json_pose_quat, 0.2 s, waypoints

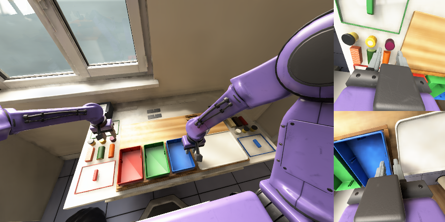R 345 -184 72, 0 0 -100, -1 -100 0, 24. L 523 238 65, 1 0 -100, 0 -100 0, 43. Base. Camera 129 -16 635, 67 -14 -73, -21 -98 0
{"right": {"position": [0.345, -0.184, 0.072], "rotation": [0.000, 1.000, -0.004, 0.001], "gripper": 0.024}, "left": {"position": [0.523, 0.238, 0.065], "rotation": [0.001, -1.000, 0.000, -0.003], "gripper": 0.043}, "base": [0.000, 0.000, 0.000]}

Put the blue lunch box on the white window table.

{"right": {"position": [0.345, -0.184, 0.059], "rotation": [0.000, 1.000, -0.004, 0.002]}, "left": {"position": [0.522, 0.239, 0.096], "rotation": [0.001, -1.000, 0.000, -0.001]}}
